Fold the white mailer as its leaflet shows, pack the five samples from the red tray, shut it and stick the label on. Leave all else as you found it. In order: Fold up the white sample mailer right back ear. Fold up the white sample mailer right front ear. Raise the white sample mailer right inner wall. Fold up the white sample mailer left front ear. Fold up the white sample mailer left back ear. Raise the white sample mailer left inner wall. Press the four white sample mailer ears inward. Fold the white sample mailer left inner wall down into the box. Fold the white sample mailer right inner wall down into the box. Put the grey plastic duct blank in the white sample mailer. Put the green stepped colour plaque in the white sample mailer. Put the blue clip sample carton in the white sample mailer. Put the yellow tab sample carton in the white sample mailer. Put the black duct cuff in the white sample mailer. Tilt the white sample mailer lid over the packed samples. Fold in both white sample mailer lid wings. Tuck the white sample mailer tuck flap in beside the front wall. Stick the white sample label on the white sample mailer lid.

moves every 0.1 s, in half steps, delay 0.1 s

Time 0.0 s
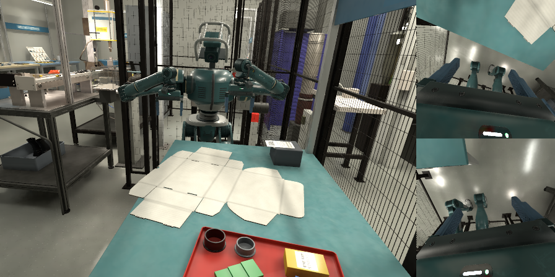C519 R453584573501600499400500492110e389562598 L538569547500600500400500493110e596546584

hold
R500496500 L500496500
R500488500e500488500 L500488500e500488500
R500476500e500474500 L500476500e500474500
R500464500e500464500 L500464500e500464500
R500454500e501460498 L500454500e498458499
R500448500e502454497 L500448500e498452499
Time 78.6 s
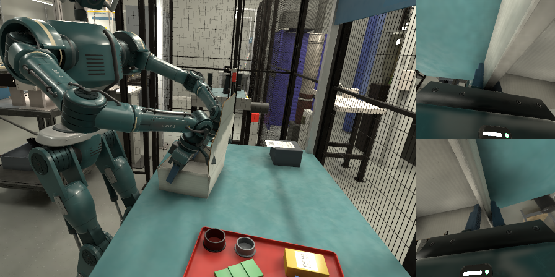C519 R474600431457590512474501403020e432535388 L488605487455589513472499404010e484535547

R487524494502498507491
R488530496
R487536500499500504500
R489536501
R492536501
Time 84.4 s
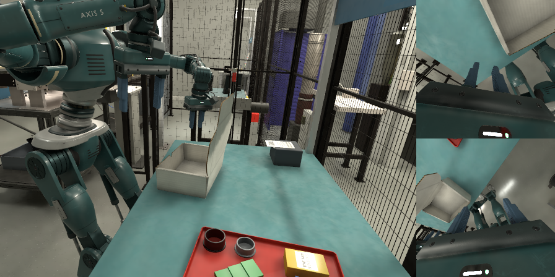C519 R463534394489599505430496429075e403499356 L489577502490599507414495450030e480517572

B513472551
B515468557
B516466561
B517464565
B518463567
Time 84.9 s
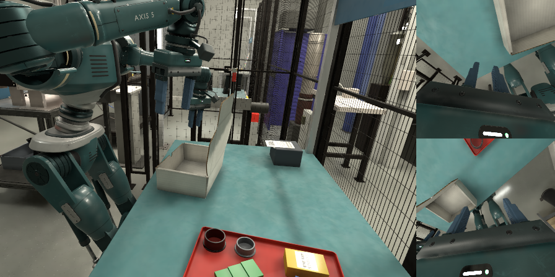C519 R483534394488599503445496417075e430499346 L487577505489599505425495434030e465517572

B518463567
B517464565
B516466562
B515468558
B513472550
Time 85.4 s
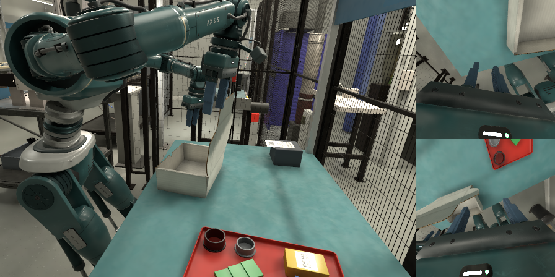C519 R508534401488599500468496405075e472499341 L484577509488599502444495417030e444517568

B511476543
B509481534
B506487525
B503493514
hold
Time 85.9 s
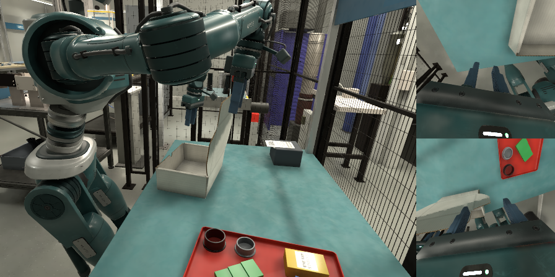C519 R518534406488599499478496402075e488499342 L482577511488599501454495412030e437517565

hold
hold
hold
R507536475500510497500 L497494508498516499500
R513574452498520496500 L493488515498530496500
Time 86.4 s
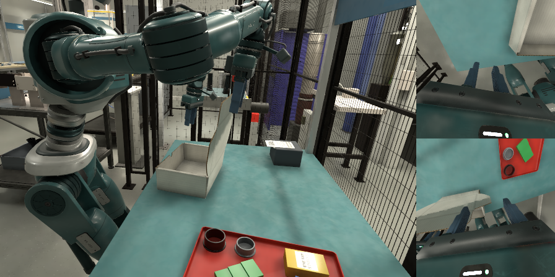C519 R519536405489599499476496403075e488500341 L482577512488599501451495413030e436517565

R517594437498526496500 L491482518498538493500
R517592440499526494500 L492484517497538495500
R519590441499526494500 L492484519498538496500
R517590440499526494500 L492484519498538496500
R517590440499526494500 L492484517498538496500
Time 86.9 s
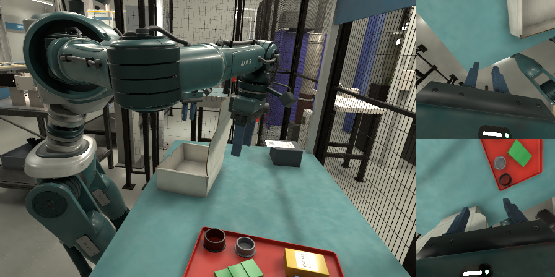C519 R523558391492600500456497410075e480507332 L480573516493600502426496432030e431515568

R517592440498526493500 L491484518498538496500
R519590441498526493500 L491484518497536495500
R517588440499526494500 L492486519497536495500
R516588441499526494500 L492486519498536496500
R515580448499524494500e489504491 L493486515498534496500
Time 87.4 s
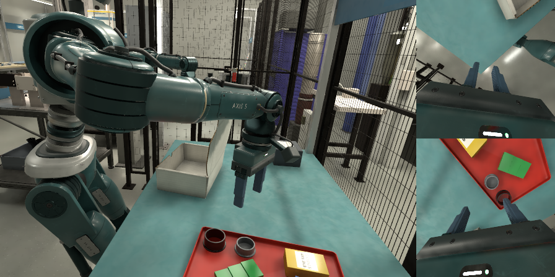C519 R527584373498600501435499424075e471513325 L478568521498600500407499464030e423513572

R510552465498516496500e495502496 L494490511500522497500e483492505
R506522482 L498496506500510497500e489490504
hold
hold
hold
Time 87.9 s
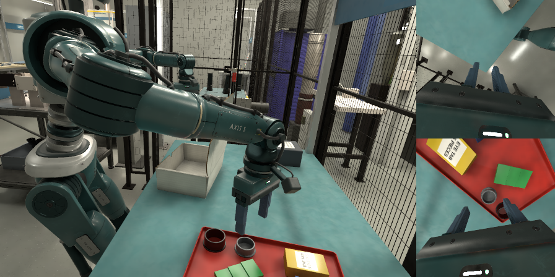C519 R529591369499600500430500429075e471514325 L477567523501600500404500474030e420512573

hold
R495522496
R491544493
R488556493
R492552497
R497544498
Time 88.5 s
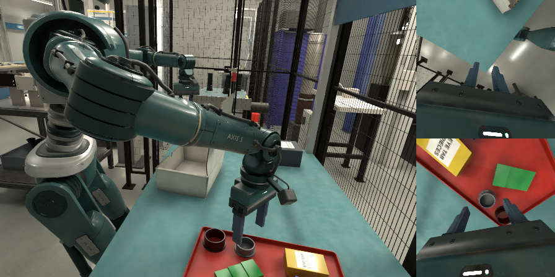C519 R527599368499600500430500429075e471516326 L477567523500600500404500474030e420512573

R498534499
R500518500
R500506500
hold
R500500500501500498460
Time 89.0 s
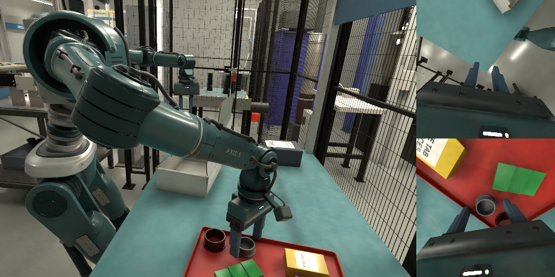C519 R527605367499600500430500429075e472518326 L477567523500600500404500474030e420512573

R500500500500500500460
R500500500500500500460
R502500501500500500464
hold
hold
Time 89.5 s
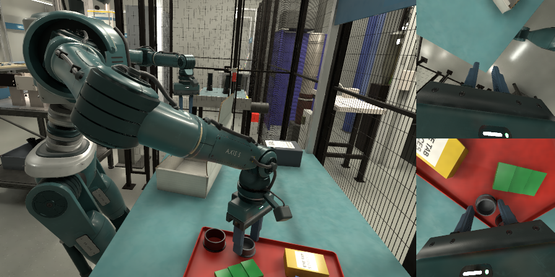C519 R527605368500600500430500429044e472518326 L477567523500600500404500474030e420512573

hold
hold
R500494500
R500470500
R500442500
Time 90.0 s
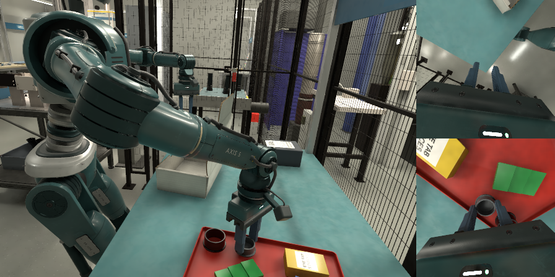C519 R527603368500600500430500429041e471517326 L477567523500600500404500474030e420512573

R499430502
R499434502
R500458500
R500480500
R498496499
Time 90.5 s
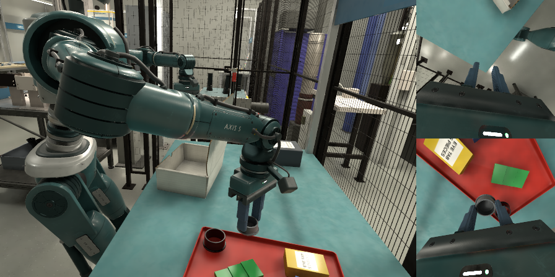C519 R527590368500600500430500429041e469513324 L477567523500600500404500474030e420512573

hold
hold
hold
R459490513500492500500
R416480528500482500500
R395474536500476500500
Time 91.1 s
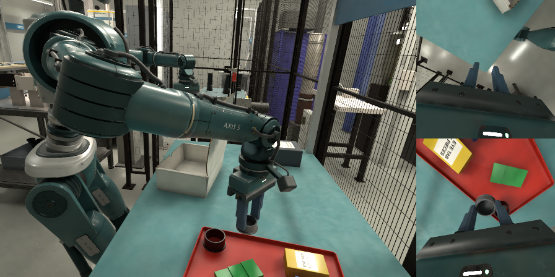C519 R524589368500600500431500428041e467513323 L477567523500600500404500474030e420512573

R395476536500476500500
R399478540500478503500
R406480545500480503500
R419482553500480500500
R431484565500482500500
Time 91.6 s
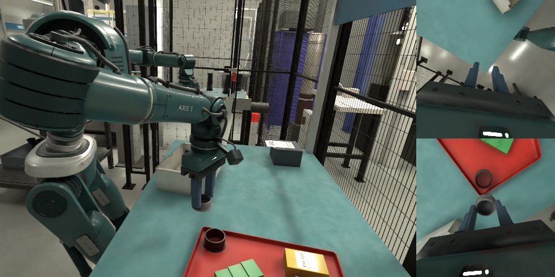C519 R498583379500600500447500415041e457510317 L477567523500600500404500474030e420512573

R446488577500484503500
R458494589500486503500e578520544
R471498597500488500500
R484498604500490500500
R487500610502490501500
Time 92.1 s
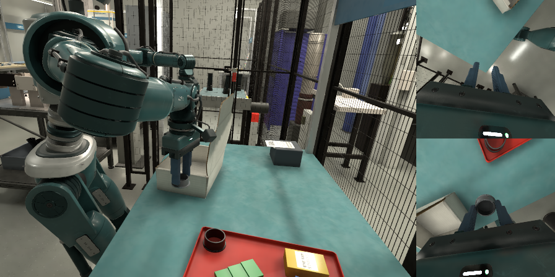C519 R485580402500600500460500408041e478516331 L477567523500600500404500474030e420512573

R489500611502490501500
R489500611500492500500e582520616
R489500611500492500500
R489500611501490498500
R489500611503490500500
